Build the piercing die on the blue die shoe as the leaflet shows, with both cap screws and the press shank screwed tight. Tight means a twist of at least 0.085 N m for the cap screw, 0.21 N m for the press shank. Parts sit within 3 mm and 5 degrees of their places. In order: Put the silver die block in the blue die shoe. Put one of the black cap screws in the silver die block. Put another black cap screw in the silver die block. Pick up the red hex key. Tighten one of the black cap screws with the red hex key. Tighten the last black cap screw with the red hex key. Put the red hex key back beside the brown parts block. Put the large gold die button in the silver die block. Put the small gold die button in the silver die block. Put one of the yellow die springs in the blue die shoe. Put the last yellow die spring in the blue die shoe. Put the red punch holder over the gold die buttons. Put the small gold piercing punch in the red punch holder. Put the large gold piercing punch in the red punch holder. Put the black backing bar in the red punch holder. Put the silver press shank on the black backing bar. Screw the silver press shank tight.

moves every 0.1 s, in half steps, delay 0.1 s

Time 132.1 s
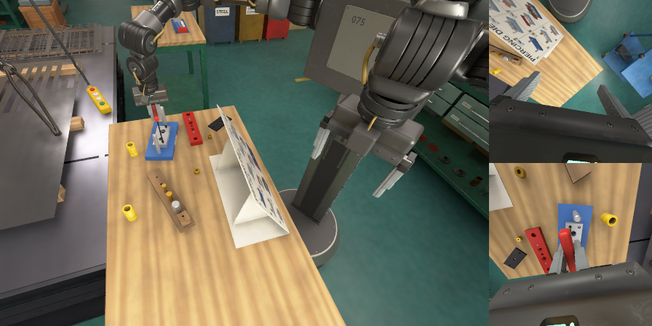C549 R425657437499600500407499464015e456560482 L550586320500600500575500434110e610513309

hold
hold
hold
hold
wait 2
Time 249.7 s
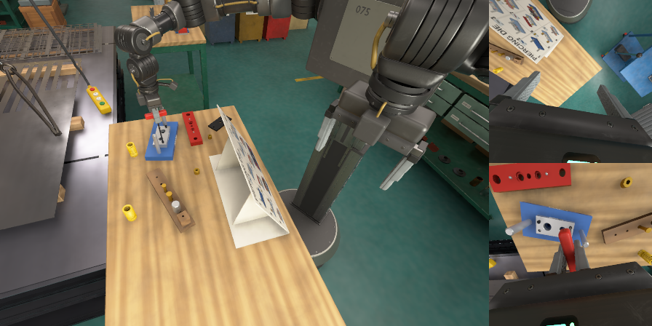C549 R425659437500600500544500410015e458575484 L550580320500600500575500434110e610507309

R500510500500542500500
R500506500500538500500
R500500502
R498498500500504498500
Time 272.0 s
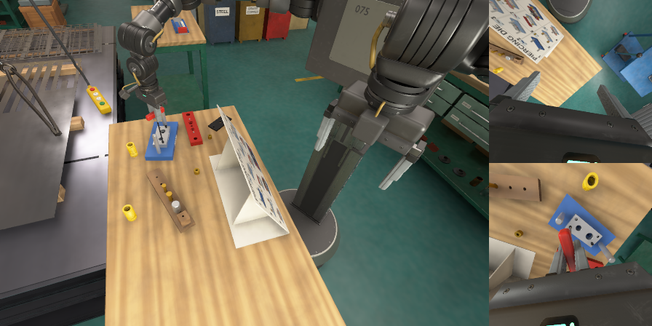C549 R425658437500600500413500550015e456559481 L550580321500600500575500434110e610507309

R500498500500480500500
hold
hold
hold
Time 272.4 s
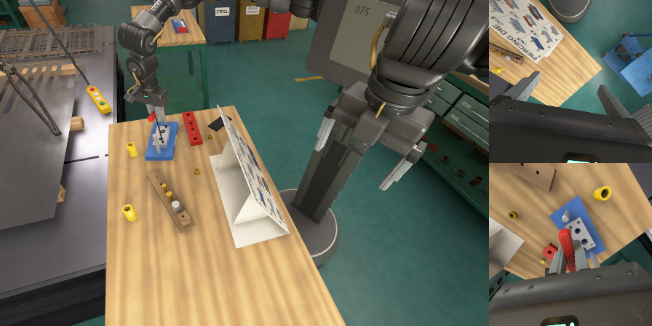C549 R425657437500600500404500527015e456558481 L550580320500600500575500434110e610507309

hold
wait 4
R502500502
R503502504
R503502504
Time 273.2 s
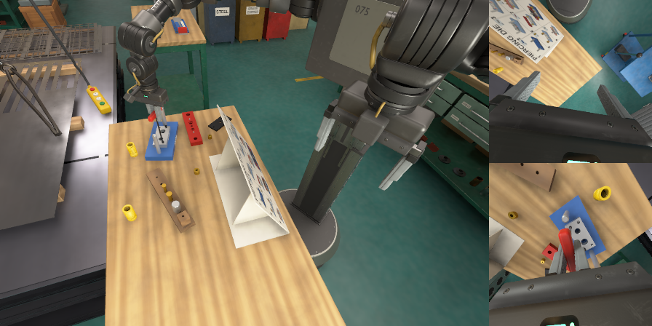C549 R425658437500600500404500527015e456558481 L550580320500600500575500434110e610507309

R502502502
R502502500
hold
R500502500
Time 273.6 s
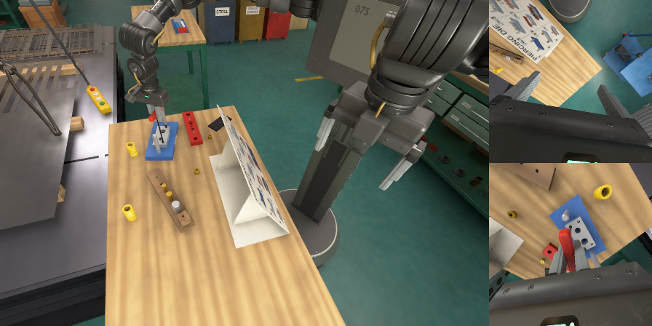C549 R425658437500600500404500527015e456559481 L550580320500600500575500434110e610507309

R500504502
hold
R500504502
hold
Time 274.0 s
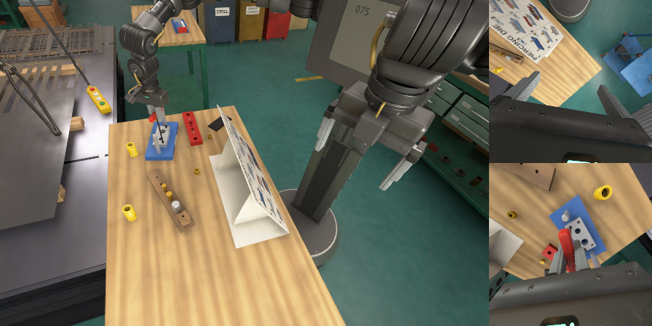C549 R425659437499600499404500527015e456559481 L550580320500600500575500434110e610507309

hold
R502502500
hold
R502504500
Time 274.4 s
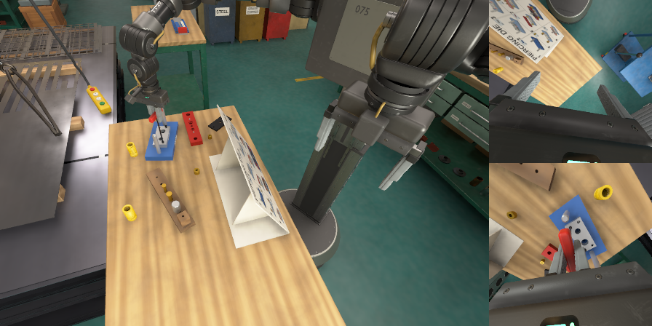C549 R425659437500600499404500527015e456559481 L550580320500600500575500434110e610507309

R500506500
R500500500500500500500
hold
hold
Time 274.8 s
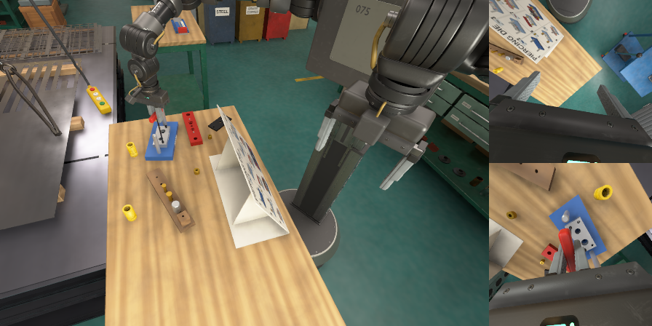C549 R425659437499600500404499527015e456559481 L550580320500600500575500434110e610507309

hold
hold
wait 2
R502500502
hold
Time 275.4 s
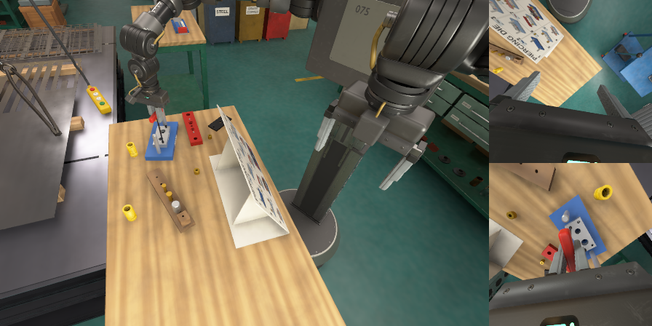C549 R425659437499600500404499527015e456559481 L550580320500600500575500434110e610507309

hold
hold
hold
R498502500502514498500
R500502500502542498500
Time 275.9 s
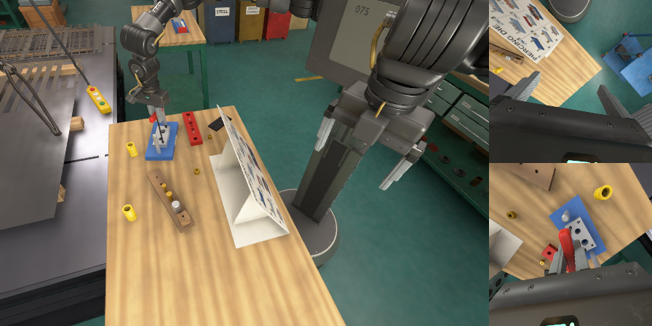C549 R425659437499600499404499527015e456559482 L550580320500600500575500434110e610507309

R502504502500568500500
R502506502500578500500
R498506502500578498500
R500506502500578498500
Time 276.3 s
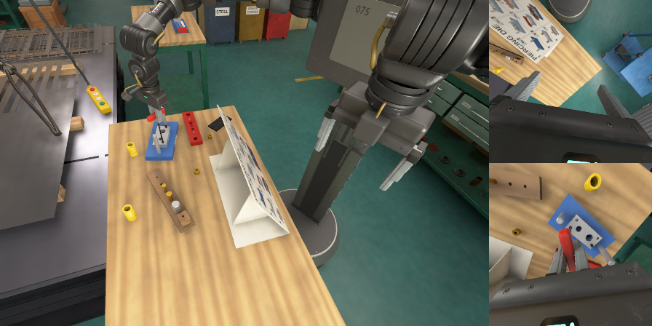C549 R425659437499600499420499559015e456561482 L550580320500600500575500434110e610507309

R502506500500580500500
R502506502500580500500
R498506502500580498500
R498506502500580498500
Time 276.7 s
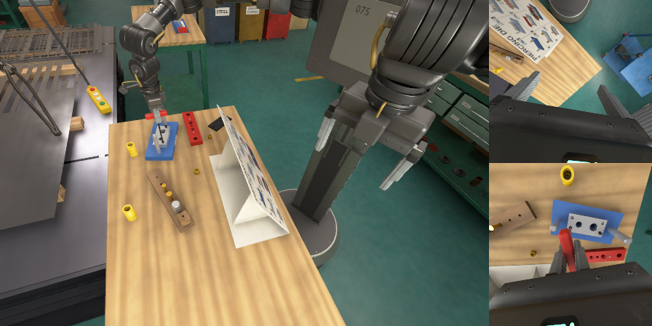C549 R425659437499600500460500592015e456563483 L550580320500600500575500434110e610507309

R500506502500580498500
R500506500502580500500
R498506502500580498500
R498506502500580498500
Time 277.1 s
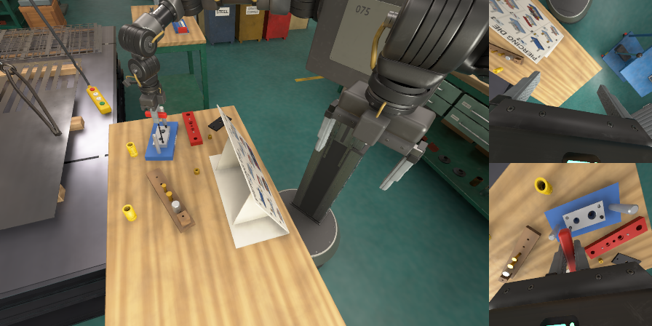C549 R425659437499600499511501599015e457565483 L550580320500600500575500434110e610507309

R500506502500580500500
R500506500502580500500
R500506500502578500500
R498506502500580498500
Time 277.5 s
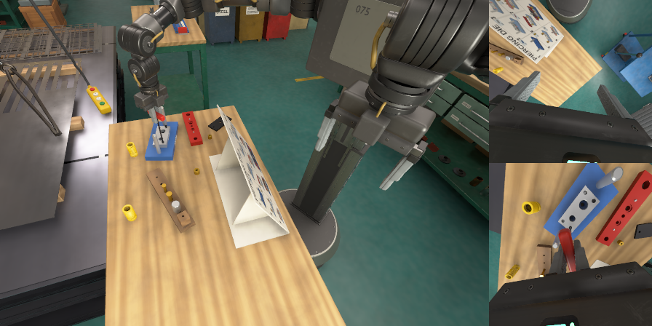C549 R425659437499600500559501581015e457567483 L550580320500600500575500434110e610507309

R500506502500580500500
R500506502500580500500
R502506502500578500500
R498506502500578498500
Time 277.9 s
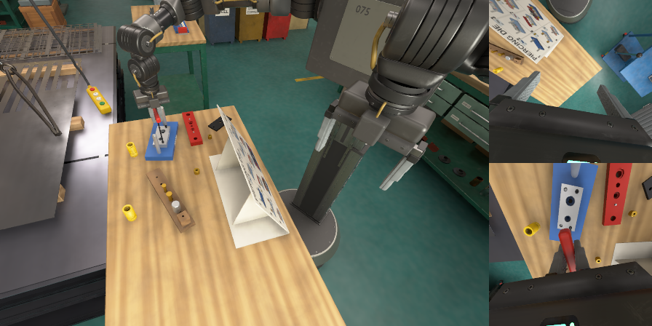C549 R425659437499600500592501540015e457569484 L550580320500600500575500434110e610507309

R500506502500578498500
R500506502500580498500
R502506502500580500500
R500506502500580498500
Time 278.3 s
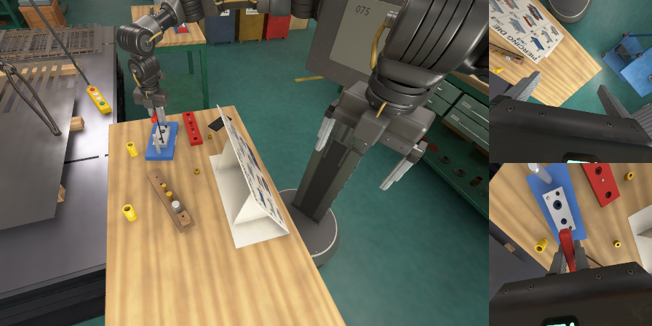C549 R425659437499600500599501489015e457570484 L550580320500600500575500434110e610507309

R500506502500580498500
R500506502500580498500
R500506502500578498500
R500506502500578498500
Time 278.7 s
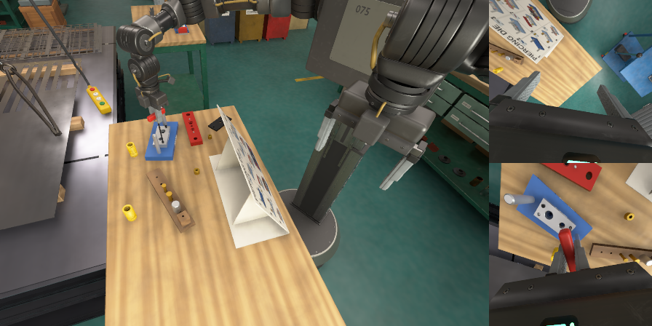C549 R425659437499600499580501440015e458572485 L550580320500600500575500434110e610507309

R500506502500578498500
R500506502500580498500
R500506502500564498500
R500506500502536498500
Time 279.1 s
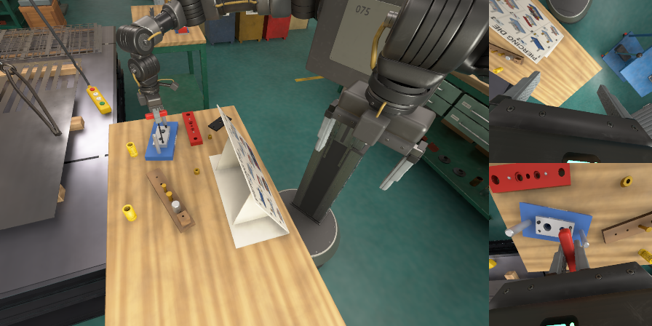C549 R425659437499600499540500408015e458574485 L550580320500600500575500434110e610507309

R502506500502512500500
hold
hold
hold
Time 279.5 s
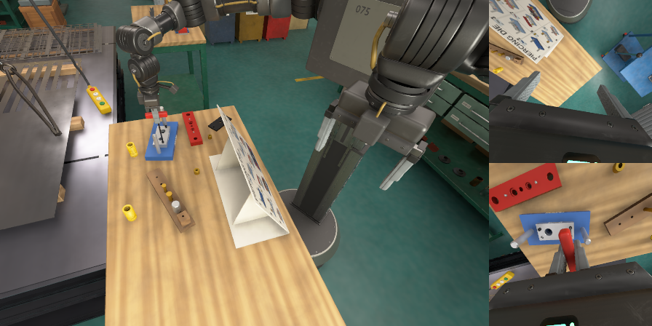C549 R425659437499600500525500403015e458575485 L550580320500600500575500434110e610507309

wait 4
R500500502
R500494502e498488498
R498490500501500496500
R498488500501494496500e494480487
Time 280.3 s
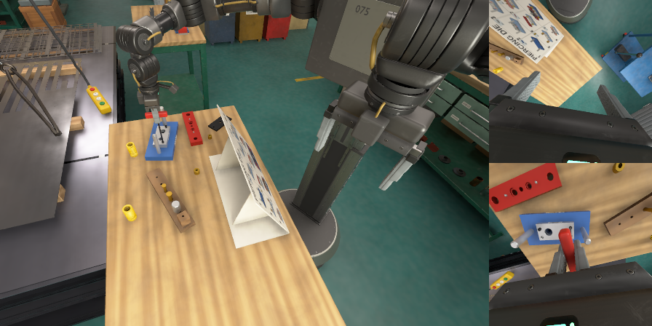C549 R425659437499600499525500403015e458574485 L550580320500600500575500434110e610507309

R500492498502458498500e492470487
R502496498500420500500e493464493
R502498498500394500500
R500498500500390500500
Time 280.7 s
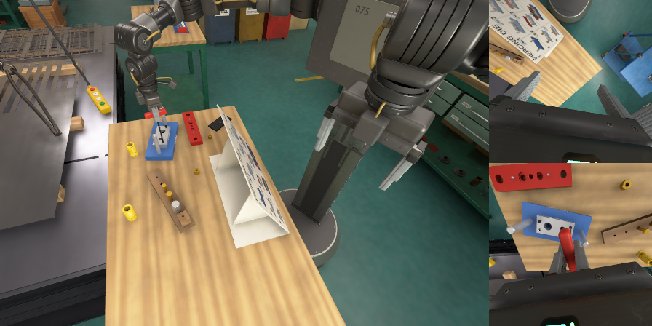C549 R425658437501600501556500417015e457569483 L550580320500600500575500434110e610507309

R500500502498388500500
R500498502498388500500
R502498500500388500500e497484496
R500498500500388500500
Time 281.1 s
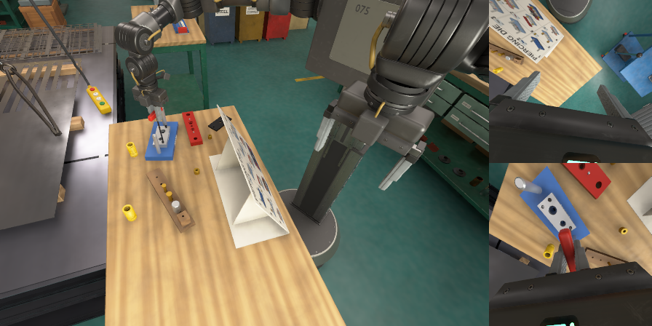C549 R425658437501600500597499477015e457567483 L550580320500600500575500434110e610507309

R500498500500388500500
R500500500500390500500
R500500498500388500500
R498500500500388498500
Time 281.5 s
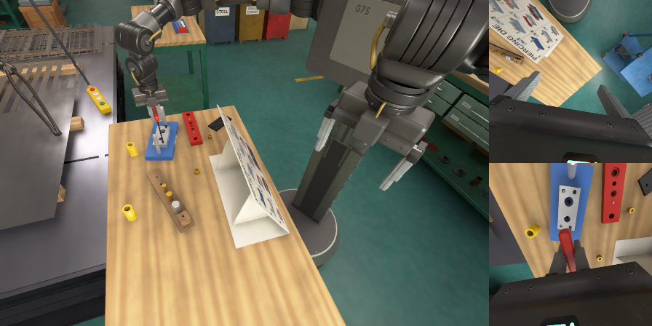C549 R425658437500600501587499549015e456564482 L550580320500600500575500434110e610507309

R498498500498388498500e497484496
R502500502498388500500
R502498502498388500500
R502498498500388500500
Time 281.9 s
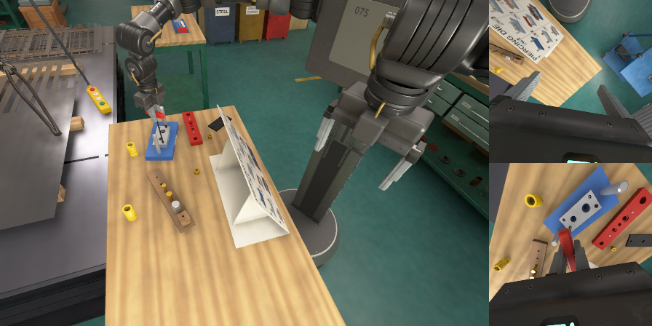C549 R425658437501600500530500595015e456562481 L550580320500600500575500434110e610507309

R502498498500388500500
R502500498500386500500
R500500502498388500500
R498500502498388498500
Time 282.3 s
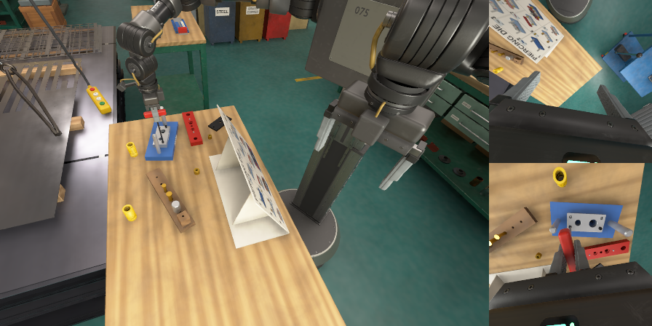C549 R425658437501600501457500590015e456560481 L550580320500600500575500434110e610507309

R502500502500388500500
R502498498500386500500
R502498498500388500500e498484490
R498500498500390498500
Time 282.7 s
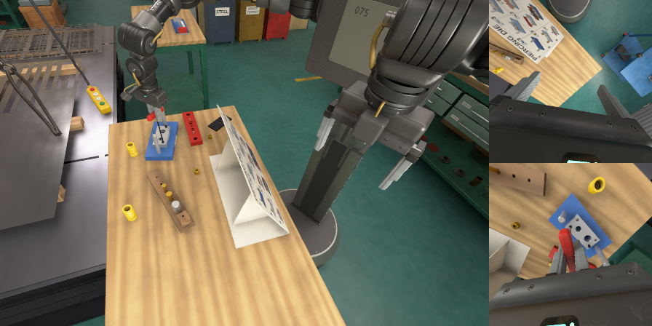C549 R425658437501600501407500537015e456558480 L550580321500600500575500434110e610507309

R498500500498388498500
R502500502498388500500e501496504
R502498502498388500500
R502500500500396500500
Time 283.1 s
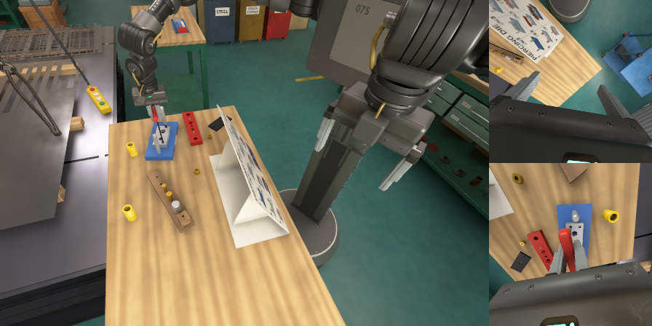C549 R425658437501600500407501464015e455555479 L550580320500600500575500434110e610507309

R500500500500428500500
hold
R500498500500494500500
hold
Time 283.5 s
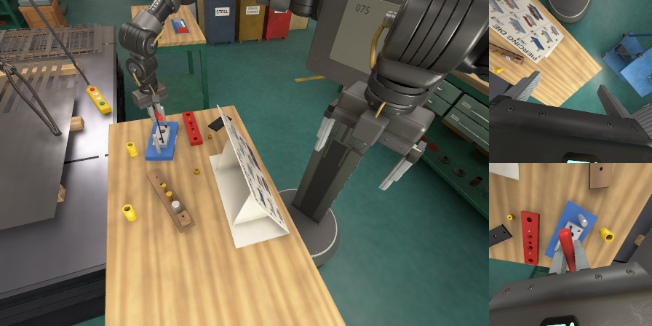C549 R425658437501600500428501430015e455555478 L550580320500600500575500434110e610506309

hold
R502500502500500500500
hold
hold
hold
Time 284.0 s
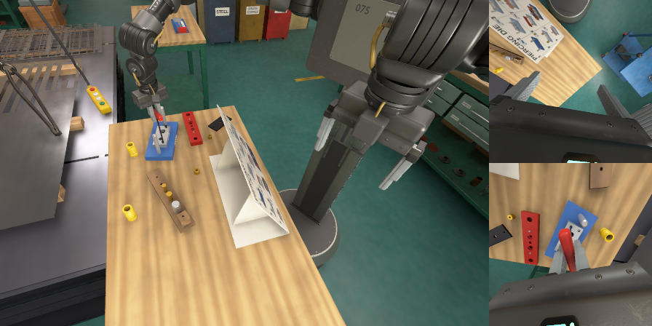C549 R425658437501600500429501430015e455555478 L550580320500600500575500434110e610506309

R500498500
hold
R500500498
R500502498
hold
R498502500
R500504500
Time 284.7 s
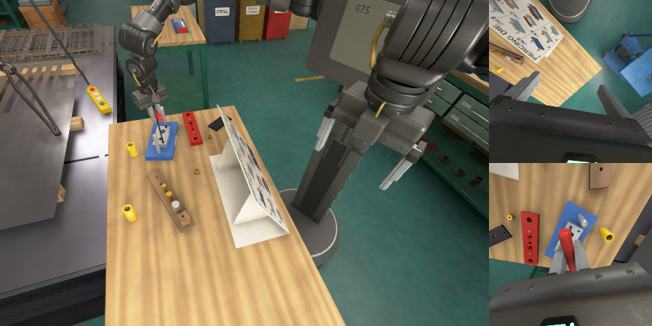C549 R425658437501600500428501430015e455555478 L550580320500600500575500434110e610506309

hold
R500504500
hold
R500504500
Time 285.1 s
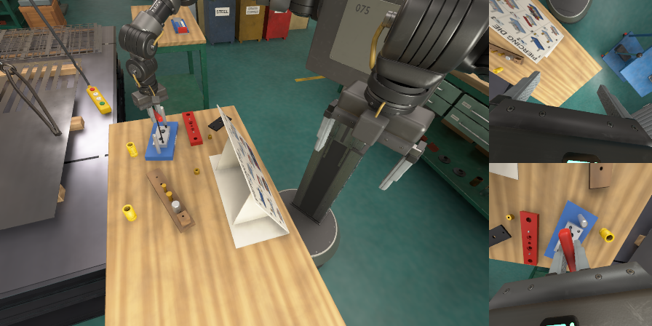C549 R425659437501600500428501430015e455555478 L550580320500600500575500434110e610506309

hold
R500502500
R500504500
hold
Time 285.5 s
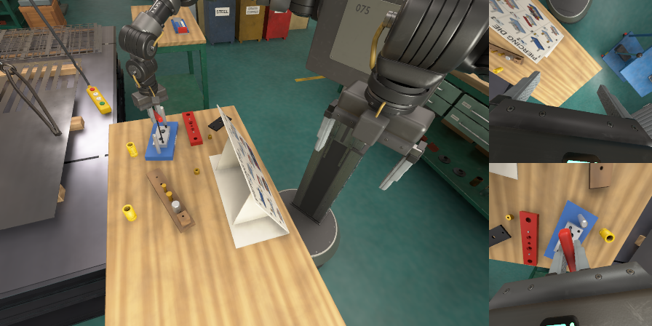C549 R424659437501600500428501430015e455555477 L550580320500600500575500434110e610506309

R502506500
R500500500
hold
hold
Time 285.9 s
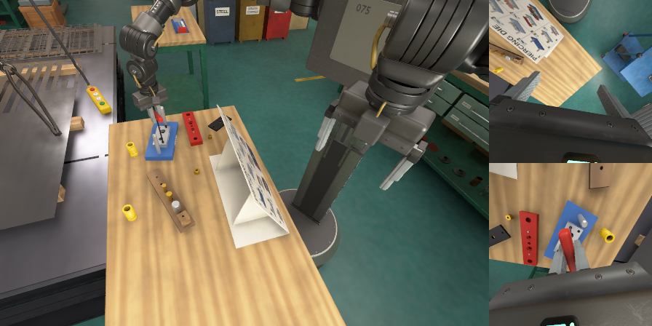C549 R425659437500600500429501430015e455556477 L550580320500600500575500434110e610506309

hold
hold
hold
hold
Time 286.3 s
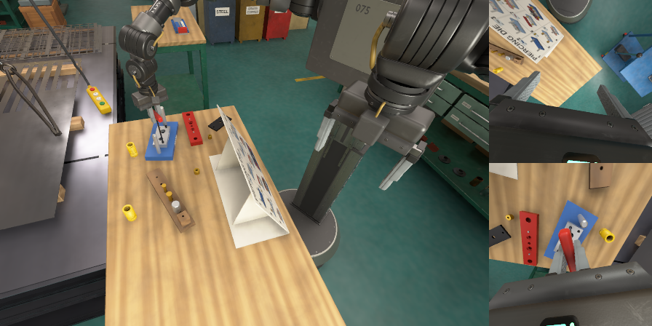C549 R425659437501600500428501430015e455555477 L550580320500600500575500434110e610506309

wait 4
R500500500500512500500
R500502500500540500500
R500504500500564500500
R500506500500576500500
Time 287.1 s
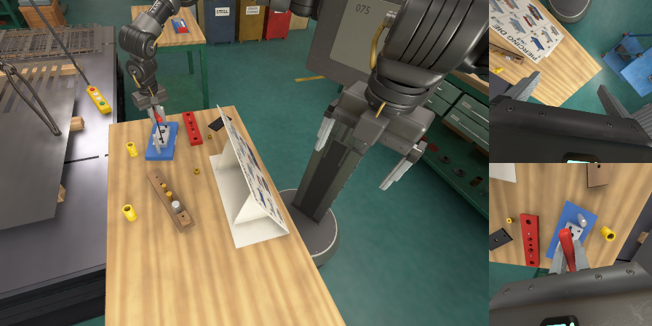C549 R424659437501600500422501437015e455556477 L550580320500600500575500434110e610506309

R500506500500578500500
R500506500500580500500
R500506500500580500500
R500506500500580500500
